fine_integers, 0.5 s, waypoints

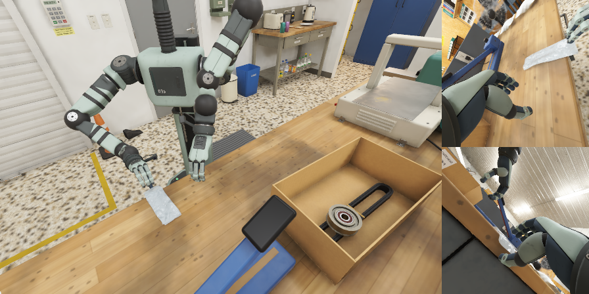R 513 29 3, 62 58 -52, 38 37 85, 50, tips 12 8 104, 17 70 105, 3 71 105, -11 71 102. L 501 206 76, 1 1 -100, -100 8 -1, 50, tips 13 -8 105, 17 -70 105, 4 -72 105, -10 -71 102. Camera 933 357 522, -77 -14 -62, -14 99 -5
51277,2947,286,9589,22518,12526,5000,1249,800,10413,1729,7041,10533,336,7080,10530,-1088,7089,10171,50122,20558,7557,-21276,22982,8,5044,1282,-799,10452,1730,-7016,10532,353,-7190,10504,-1031,-7089,10221

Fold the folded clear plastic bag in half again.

53075,4021,-52,9597,22528,12515,5056,1253,782,10411,1725,7003,10533,335,7083,10527,-1085,7104,10172,50147,20520,7501,-21300,22971,26,4965,1275,-789,10457,1735,-7067,10532,352,-7059,10501,-1036,-7093,10219
